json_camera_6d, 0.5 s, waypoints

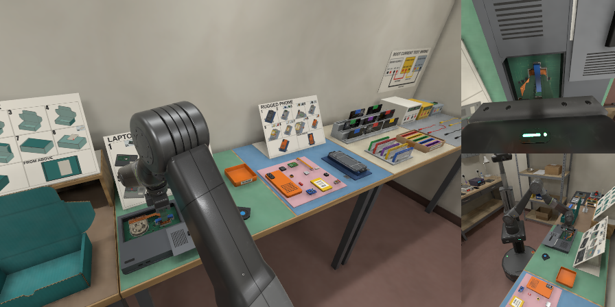R -247 231 813, 0 86 52, 44 46 -77, 11. Base. Camera 659, 0 -85 -52
{"arm": {"position": [-0.247, 0.231, 0.813], "rotation": [0.896, -0.232, 0.380, 0.445, 0.461, -0.768], "gripper": 0.011}, "base": [0.000, 0.000, 0.000]}

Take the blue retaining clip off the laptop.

{"arm": {"position": [-0.247, 0.199, 0.795], "rotation": [0.896, -0.232, 0.380, 0.445, 0.464, -0.766], "gripper": 0.000}, "base": [0.000, 0.000, 0.000]}
